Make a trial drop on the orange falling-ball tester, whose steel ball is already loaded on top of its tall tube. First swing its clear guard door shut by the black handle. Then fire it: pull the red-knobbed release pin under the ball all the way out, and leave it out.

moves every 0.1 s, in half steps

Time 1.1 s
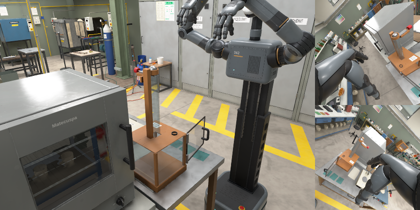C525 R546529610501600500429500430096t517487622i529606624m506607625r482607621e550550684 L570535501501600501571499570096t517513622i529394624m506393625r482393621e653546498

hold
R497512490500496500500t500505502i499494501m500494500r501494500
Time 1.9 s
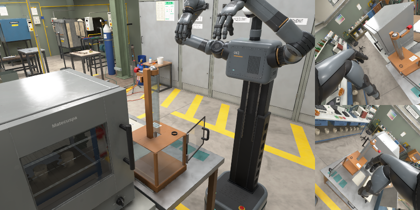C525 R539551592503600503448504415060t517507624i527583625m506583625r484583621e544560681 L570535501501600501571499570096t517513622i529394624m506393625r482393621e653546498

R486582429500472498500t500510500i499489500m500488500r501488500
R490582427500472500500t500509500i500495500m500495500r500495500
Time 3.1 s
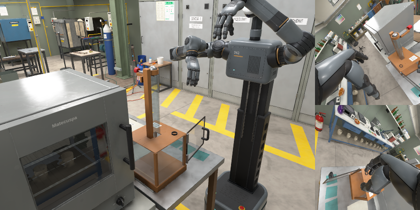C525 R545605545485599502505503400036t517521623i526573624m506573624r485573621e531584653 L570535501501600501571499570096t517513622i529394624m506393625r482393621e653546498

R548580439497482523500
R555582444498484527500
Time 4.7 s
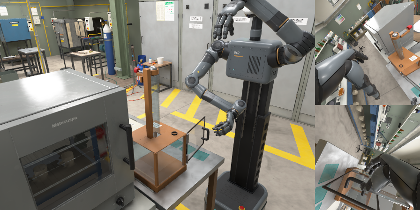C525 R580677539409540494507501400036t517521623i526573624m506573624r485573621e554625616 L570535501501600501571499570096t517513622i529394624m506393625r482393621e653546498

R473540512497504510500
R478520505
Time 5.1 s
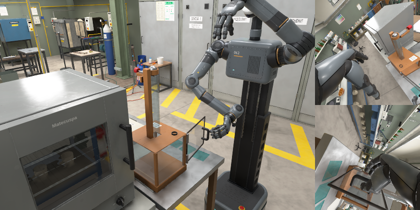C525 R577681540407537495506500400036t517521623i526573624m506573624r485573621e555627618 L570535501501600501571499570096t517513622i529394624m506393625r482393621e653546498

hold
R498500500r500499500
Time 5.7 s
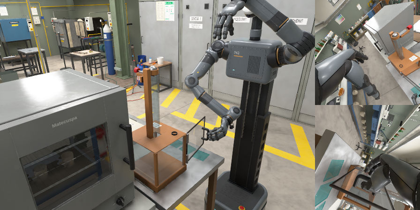C525 R573685539407537495505500400031t517524623i526570624m506571624r485570621e554626618 L570535501501600501571499570096t517513622i529394624m506393625r482393621e653546498

R482508499i500499500m500499500
R486506500t500503500i500496500m500495500r500495500
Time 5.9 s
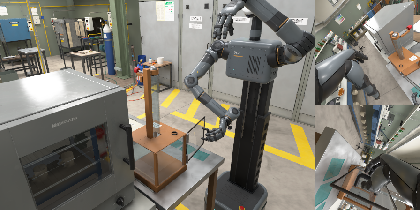C525 R570686539407538495505500400030t517524623i526570625m506570624r486568621e554626619 L570535501501600501571499570096t517513622i529394624m506393625r482393621e653546498

R490504499i499493500m500495500r500495500
R494502499t500504500i500496500m500495500r500494500
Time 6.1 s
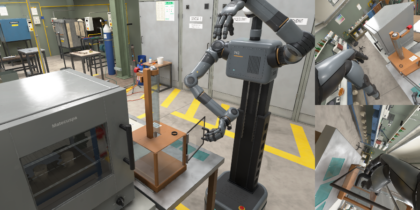C525 R569686539407538495506500400023t517527623i525565625m506566624r486564621e553626619 L570535501501600501571499570096t517513622i529394624m506393625r482393621e653546498

R496500501t500503500i500495500m500495500r501494500
R496500501t500503500i500495500m500495500r501494500
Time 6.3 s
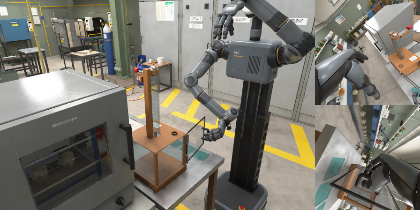C525 R569686539407538495506500400019t517529623i525563625m506563625r486560621e553626619 L570535501501600501571499570096t517513622i529394624m506393625r482393621e653546498

Rt500503500m500495500r501494500
Rt500504500i500495500m500495500r501494500
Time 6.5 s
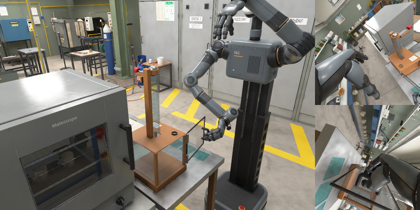C525 R568686539407538495506500400014t517530623i525560625m506560625r487557621e553625619 L570535501501600501571499570096t517513622i529394624m506393625r482393621e653546498

R500500500t500504500i500495500m500495500r501494500
Rt500504500i500495500m500495500
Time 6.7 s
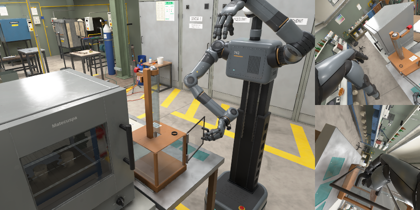C525 R568686539407538495506500400008t517533623i524558625m506557625r487553621e553625619 L570535501501600501571499570096t517513622i529394624m506393625r482393621e653546498

Rt500504500m500495500
R498500502500498500500t500499500i500500499m500495500
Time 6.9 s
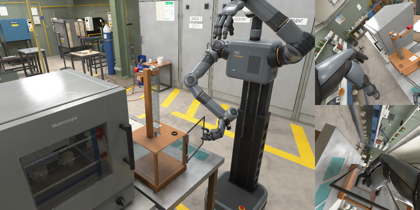C525 R568686539407538495506500400006t517534624i524557625m506554625r487552621e553625619 L570535501501600501571499570096t517513622i529394624m506393625r482393621e653546498

R491500511500492500500t500504499i500496499m500500499r500498500e483484508
R481500521500486502500t501509497i499494498m500500499e469472521
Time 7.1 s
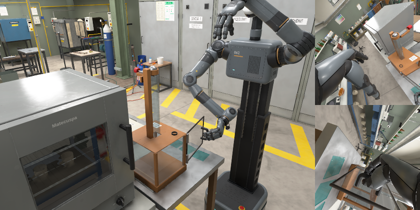C525 R567686540408537491510500400005t517534623i524557625m506553624r487551621e551624620 L570535501501600501571499570096t517513622i529394624m506393625r482393621e653546498

R466500531500478502500t501513496i499491497m500499498e454460535
R455500539500472500500e446448546
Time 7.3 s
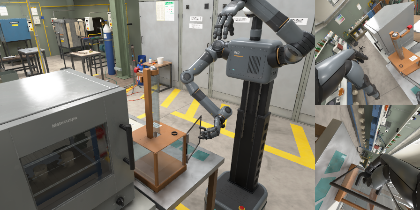C525 R563687544409537483519500402000t517539622i524556625m506553623r487550621e547620624 L570535501501600501571499570096t517513622i529394624m506393625r482393621e653546498

R445498540500468500500i499491497e445436552
R439498539498464500500t501506498i499491497m500499500e449426554
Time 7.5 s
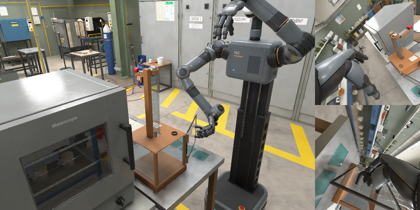C525 R558686546411537474528500404000t517541621i524555624m506552623r487550621e541613629 L570535501501600501571499570096t517513622i529394624m506393625r482393621e653546498

R434498535498464500500i499491497e456424549
R432498532500464500500t500505499e463424541
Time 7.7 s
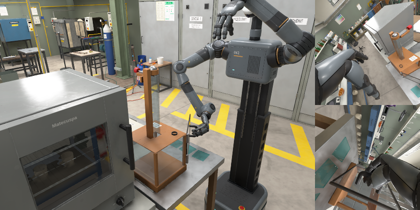C525 R551686550415537462541499409000t518541621i524554624m506552623r487550621e536605634 L569535501501600501571499570096t517513622i529394624m506393625r482393621e653546498

R429498524500462500500r500499500e472428532
R426498518500462500500e479432521
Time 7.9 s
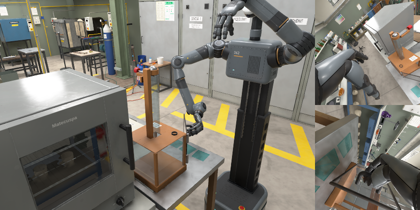C525 R542686553423537447556499417000t517541622i524554624m506551623r487549621e533597638 L570535501501600501571499570096t517513622i529394624m506393625r482393621e653546498

R425496512500464500500t500506498i499491497m500499500e486444512
R424496507500464500500e491460505
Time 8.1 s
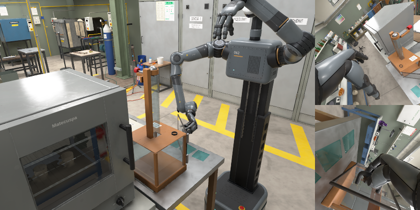C525 R534686553431537438567499426000t517541622i524554624m506551623r487549621e531591639 L570535501501600501571499570096t517513622i529394624m506393625r482393621e653546498

R423498499500462500500r500499500e493468495
R424498492500462500500m500499500e496478482
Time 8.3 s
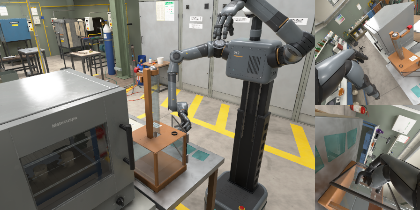C525 R526687553441536428577500436000t517540622i524553624m506551623r487548621e530588639 L570535501501600501571499570096t517513622i529394624m506393625r482393621e653546498

R423498486502464500500t501507498e499484462
R427498480502464500500m500499500e502502455
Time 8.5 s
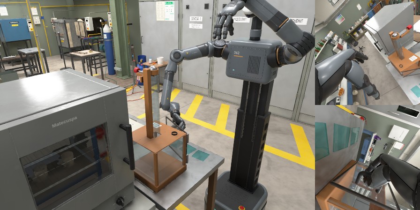C525 R518687551451537421585500447000t517541622i524553624m506551623r487548621e530586635 L570534501501600501571499570096t517513622i529394624m506393625r482393621e653546498

R438498478502468500500
R453500482502474500500
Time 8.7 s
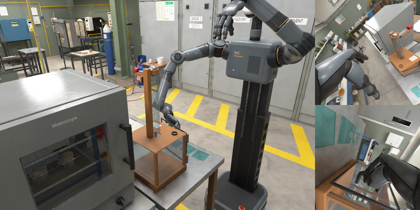C525 R512687548461537416591500458000t517541622i524553624m506551623r487548621e531588630 L570535501501600501571499570096t517513622i529394624m506393625r482393621e653546498

R466498485500482502500
R474500487500486502500
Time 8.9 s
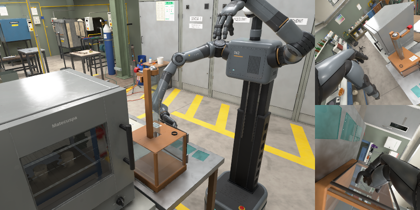C525 R509687547465537414593500462000t517541622i524553624m506551623r487548621e532590626 L570535501501600501571499570096t517513622i529394624m506393625r482393621e653546498

R481500491500490500500
R485500494500492500500
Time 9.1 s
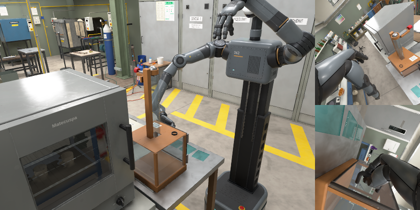C525 R506686545470537412595500467000t517540622i524553624m506550623r487548621e533592623 L570535501501600501571499570096t517513622i529394624m506393625r482393621e653546498

R494500497500494500500
R496498501500496500500
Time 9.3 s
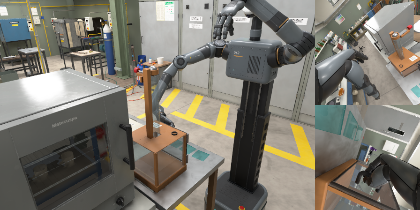C525 R506687544472537412595500470000t517541622i524553624m506550623r487548621e534593622 L570535501501600501571499570096t517513622i529394624m506393625r482393621e653546498

R496498501
hold
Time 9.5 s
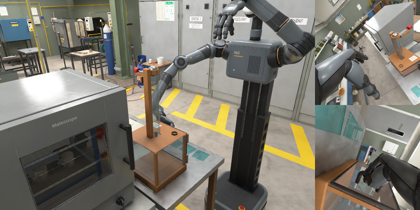C525 R506686544472537411595500470000t517541622i524553624m506550623r487548621e534594621 L570535501501600501571499570096t517513622i529394624m506393625r482393621e653546498

hold
Rt500503499i500495499
R496496499t500499500i500499500
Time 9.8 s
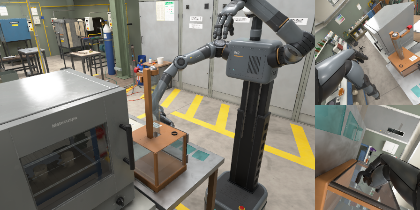C525 R506687544472537411595500470000t517541622i524554625m506550623r487548621e534594621 L570535501501600501571499570096t517513622i529394624m506393625r482393621e653546498

Ri500501500m500501500r500501500
Rt500498500m500502500r500502500
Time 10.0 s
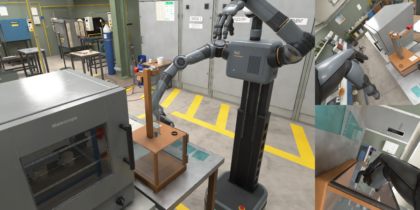C525 R506686544472537411595500470000t517540622i524555625m506551623r487548621e534594621 L570535501501600501571499570096t517513622i529394624m506393625r482393621e653546498

R498496500t500497500i500501499m500503500r500503500
Rt500497500i500501499m500504500r500504500
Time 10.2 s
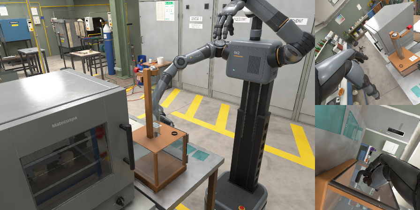C525 R505686544472537411595500470000t517539622i524556625m506552623r487550621e534593621 L570535501501600501571499570096t517513622i529394624m506393625r482393621e653546498

R500496500500498500500t500490501i501510499m500512501r499511500
Rt500485501i502517499m500515501r498521501
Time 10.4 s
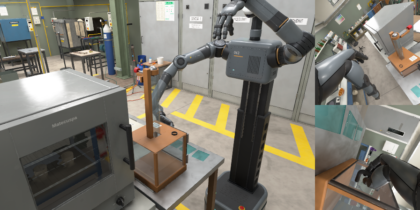C525 R505686544472537411595500470006t517536623i525558624m506557624r487554621e534593621 L570535501501600501571499570096t517513622i529394624m506393625r482393621e653546498

R502496500t500480501i502520500m500515501r498523500
R502496502t500480500i502517500m500517500r498520499
